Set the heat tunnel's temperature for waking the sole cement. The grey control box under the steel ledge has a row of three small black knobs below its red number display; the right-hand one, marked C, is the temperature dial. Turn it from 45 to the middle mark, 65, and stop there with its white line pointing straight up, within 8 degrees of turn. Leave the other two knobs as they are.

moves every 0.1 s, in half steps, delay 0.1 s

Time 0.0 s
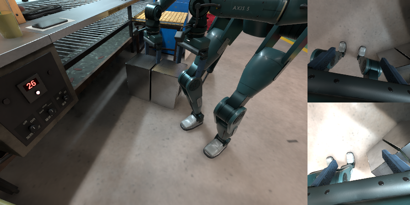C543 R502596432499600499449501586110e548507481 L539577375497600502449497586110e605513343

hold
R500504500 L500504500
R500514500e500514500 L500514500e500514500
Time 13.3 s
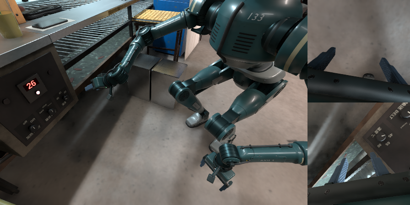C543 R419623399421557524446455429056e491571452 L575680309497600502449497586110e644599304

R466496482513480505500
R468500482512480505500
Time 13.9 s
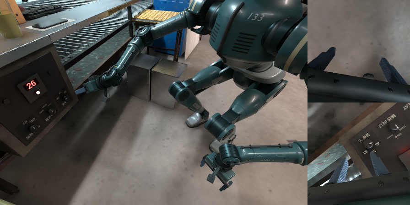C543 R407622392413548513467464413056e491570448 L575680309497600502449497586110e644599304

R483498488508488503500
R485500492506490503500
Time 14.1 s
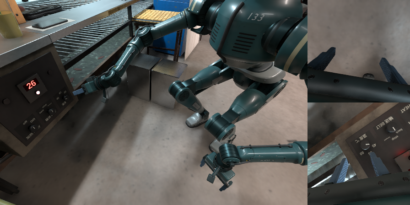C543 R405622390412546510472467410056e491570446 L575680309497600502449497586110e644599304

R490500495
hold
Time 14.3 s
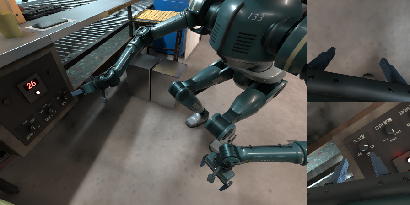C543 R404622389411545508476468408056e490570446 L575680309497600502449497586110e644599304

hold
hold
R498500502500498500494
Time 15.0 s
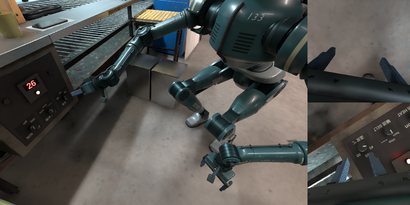C543 R403622389412546505478468408050e490570446 L575680309497600502449497586110e644599304

R490504497498494496500
R490504497498494496500
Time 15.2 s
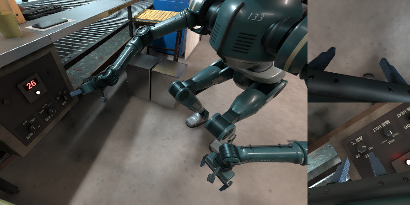C543 R402622389412547503479468408050e490569446 L575680309497600502449497586110e644599304

R490504495500494498500
R490506497500496498500
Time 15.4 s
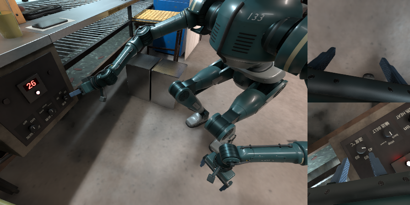C543 R400623388413549501481468407050e490569446 L575680309497600502449497586110e644599304

R492506497498496498500
R492504499498496498500
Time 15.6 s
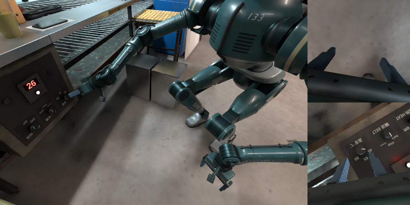C543 R399624388413549500482468407050e490569446 L575680309497600502449497586110e644599304

R490506499500496498500
R490506497500496500500
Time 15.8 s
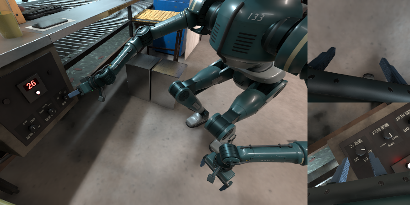C543 R398624388413550498483467407050e490569446 L575680309497600502449497586110e644599304

R490504497
R490506497500498498500
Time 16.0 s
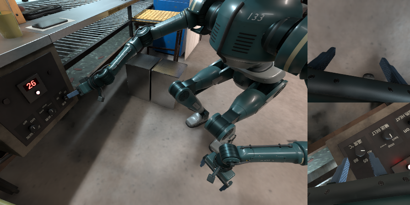C543 R397625387413550497485467407050e490569445 L575680309497600502449497586110e644599304

R490506497500496498500
R490506497
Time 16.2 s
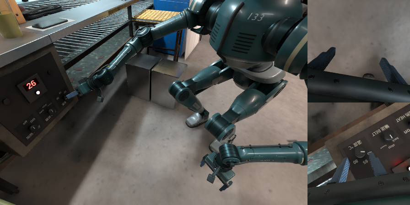C543 R396625387414550496485468407050e491570444 L575680309497600502449497586110e644599304

R490506499498498498500
R490506499
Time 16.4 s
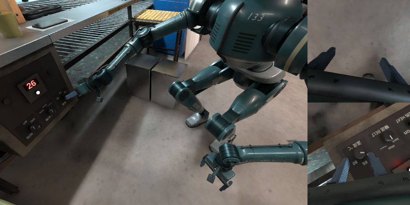C543 R395626386414551495486468406050e491570443 L575680309497600502449497586110e644599304

R490504497500498500500
R490506497
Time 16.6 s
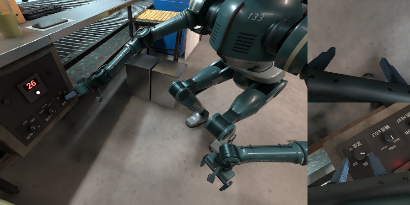C543 R394627387414551495486467407050e491570442 L575680309497600502449497586110e644599304

R490506499500498500500
R492506499
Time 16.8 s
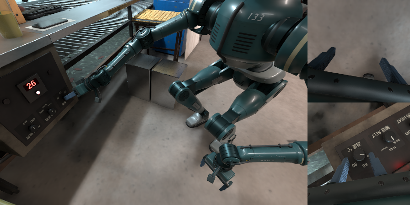C543 R393627386414551494487467406050e491570440 L575680309497600502449497586110e644599304

R492506499
R490506499
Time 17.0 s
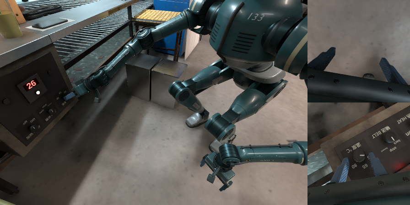C543 R392628386414551494487467406050e491570439 L575680309497600502449497586110e644599304

R490506499
R490506499500498498500
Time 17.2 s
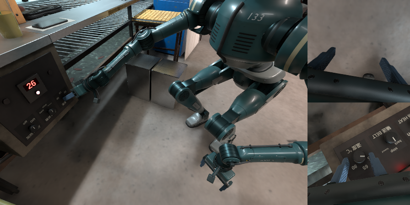C543 R391629386414551494487467406050e492571437 L575680309497600502449497586110e644599304

R490506499
R490504499
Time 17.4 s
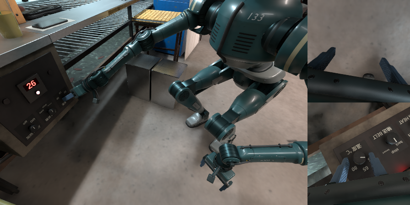C543 R390629386415552493488467406050e492571435 L575680309497600502449497586110e644599304

R490504499
R490504501
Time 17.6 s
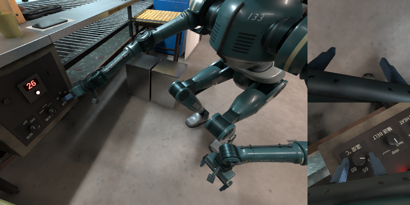C543 R389630386415552493488467406050e493571433 L575680309497600502449497586110e644599304

R492504497
R494504499
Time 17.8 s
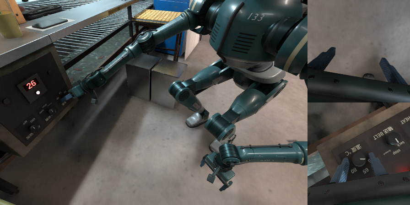C543 R388630386415552493488467406050e493572431 L575680309497600502449497586110e644599304

R498502498
R500500500
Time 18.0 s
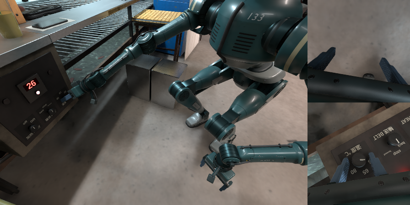C543 R387631386415552493488467406050e494572428 L575680309497600502449497586110e644599304

hold
R500500502500500500460
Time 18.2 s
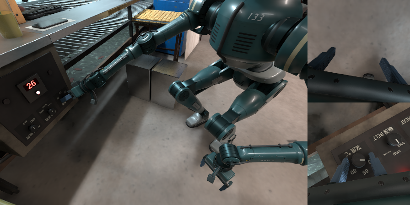C543 R387631385415552493488467406050e494572428 L575680309497600502449497586110e644599304

R500500500500500500460
R500500500500500500460
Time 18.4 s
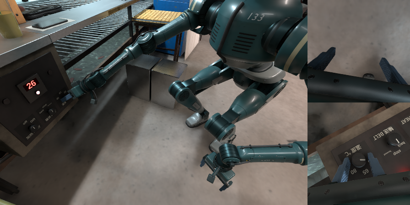C543 R387631386415552493488467406045e494572428 L575680309497600502449497586110e644599304

R500500498500500500465
hold
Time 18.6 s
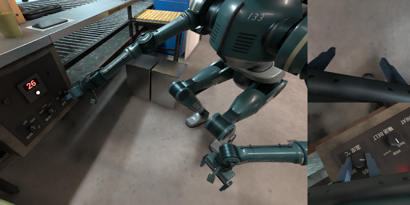C543 R387631385415552493488467406034e494572428 L575680309497600502449497586110e644599304

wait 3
R500500500496502502500
R500500500492502501500
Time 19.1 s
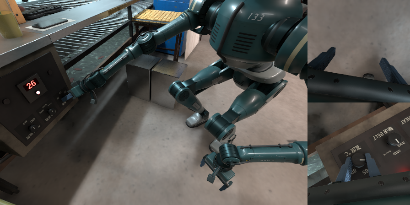C543 R387631385415552493488467406034e494572428 L575680309497600502449497586110e644599304

R500500500488502501500
R500500500486504501500
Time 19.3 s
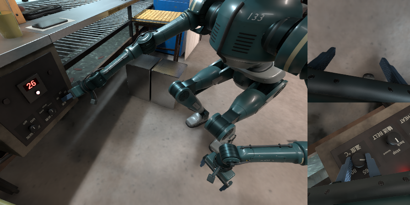C543 R387630385414551491488465407034e494572429 L575680309497600502449497586110e644599304

R500500500484506502500
R500500500482506502500
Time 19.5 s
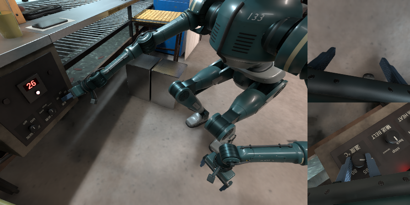C543 R387630385414550490488461409034e494572431 L575680309497600502449497586110e644599304

R500500500482506500500
R500500500480508500500
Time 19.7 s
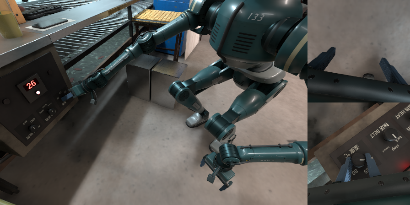C543 R387630385413548487488454412034e494573432 L575680309497600502449497586110e644599304

R500500500478508502500
R500500500476506501500
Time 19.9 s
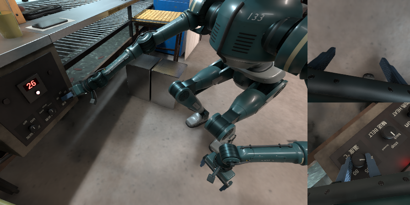C543 R387630385413546485487447416034e494574433 L575680309497600502449497586110e644599304

R500500500474506501500
R500500500474508499500
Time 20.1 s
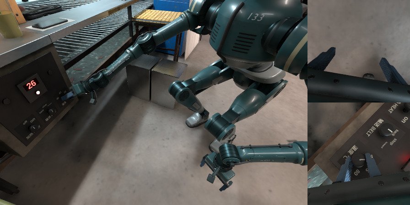C543 R387630385412544482486440421034e494575435 L575680309497600502449497586110e644599304

R500500500474508499500
R500500500472508499500
